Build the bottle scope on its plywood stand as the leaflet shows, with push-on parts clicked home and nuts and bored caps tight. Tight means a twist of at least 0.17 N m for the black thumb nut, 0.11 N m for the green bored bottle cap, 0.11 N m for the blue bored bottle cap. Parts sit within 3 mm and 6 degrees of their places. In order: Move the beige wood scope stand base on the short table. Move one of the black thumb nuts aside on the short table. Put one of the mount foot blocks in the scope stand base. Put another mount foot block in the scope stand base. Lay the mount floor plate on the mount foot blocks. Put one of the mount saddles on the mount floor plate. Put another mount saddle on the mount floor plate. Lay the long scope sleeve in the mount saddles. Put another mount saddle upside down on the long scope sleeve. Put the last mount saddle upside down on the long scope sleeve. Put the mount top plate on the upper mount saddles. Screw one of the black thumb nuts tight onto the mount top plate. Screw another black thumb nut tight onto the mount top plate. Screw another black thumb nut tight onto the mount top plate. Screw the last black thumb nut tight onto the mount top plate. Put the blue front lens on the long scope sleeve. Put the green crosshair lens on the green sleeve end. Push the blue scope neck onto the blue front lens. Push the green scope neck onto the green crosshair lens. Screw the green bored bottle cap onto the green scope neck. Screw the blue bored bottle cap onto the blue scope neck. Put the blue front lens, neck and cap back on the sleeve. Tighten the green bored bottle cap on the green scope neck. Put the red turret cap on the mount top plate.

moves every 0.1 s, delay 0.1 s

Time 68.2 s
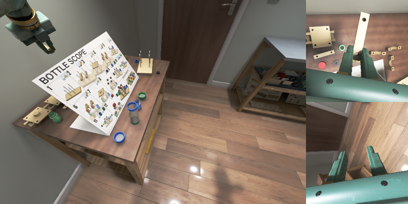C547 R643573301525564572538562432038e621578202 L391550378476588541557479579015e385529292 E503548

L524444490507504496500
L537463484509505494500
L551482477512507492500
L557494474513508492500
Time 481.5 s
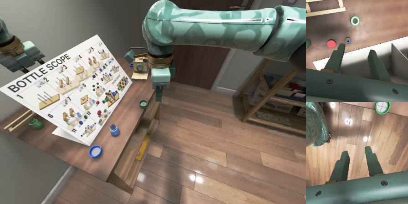C547 R502577330500600501494499600031e570520303 L382582355502599513558488581046e371543277 E503548

L495541462484476499500
L506527490492485500500
L517513519500494501500
L523511527503499502500
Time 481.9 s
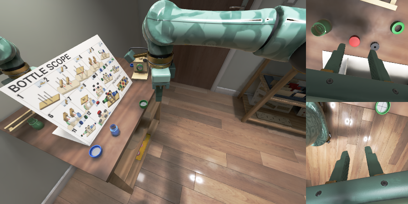C547 R502576330500600501494499600031e570521303 L382597346502600497531503595046e372546278 E503548

L522515522503500502500e513504517
L517514515
L512510511
L507505506501500500500
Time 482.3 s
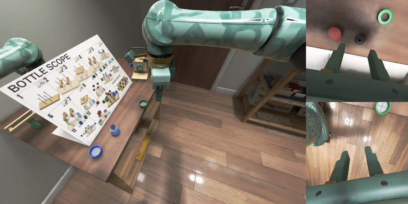C547 R502576330500600501494499600031e570520303 L391603355500600499531501595046e378548284 E503548

hold
L500499499
hold
L500500499
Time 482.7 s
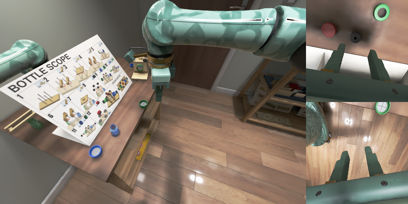C547 R502576330500600501494499600031e570520303 L392604356500600500530500595046e378549284 E503548

L498505499
L495511499
L494516499
L494519498
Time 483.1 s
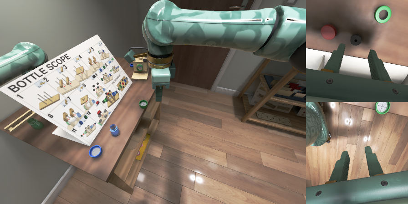C547 R502577330500600501494499600031e570520303 L390606355500600500530500595046e378550284 E503548

L495518498
L498514499
L500511500
L500509500
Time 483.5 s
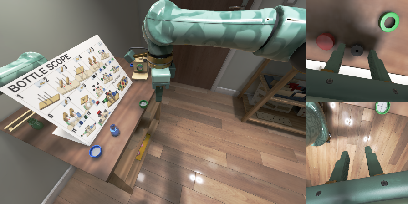C547 R502576330500600501494499600031e570520303 L389614355500600500530500595046e378553284 E503548

L500505499
L500501499
hold
L500499500500500500460
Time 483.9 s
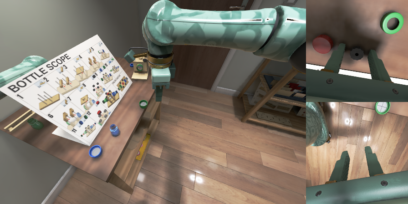C547 R502576330500600501494499600031e570520303 L389617355500600500530500595046e378554284 E503548

L500499500500500500460
L500499499500500500460
L500499499
hold
hold
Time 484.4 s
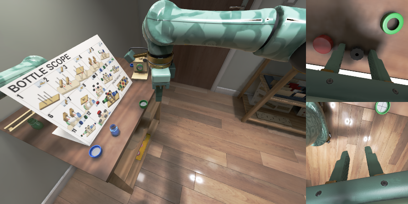C547 R502576330500600501494499600031e570520303 L388617355500600500530500595038e378554284 E503548

L500499500500500500477
hold
L500498499
L500494499
L500489499
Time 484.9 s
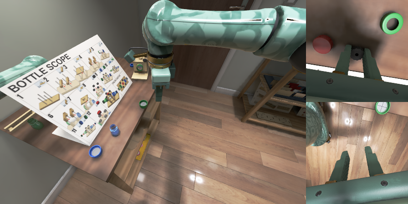C547 R502577330500600501494500600031e570520303 L388617355500600500530500595023e378554284 E503548

L500481499
L501476499
L501479500
L500486499
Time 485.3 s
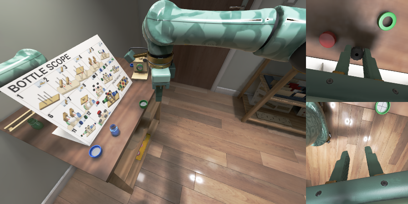C547 R502576330500600501494499600031e570520303 L389608355500600500531500595023e377550283 E503548

L500492500
hold
L500499499
hold
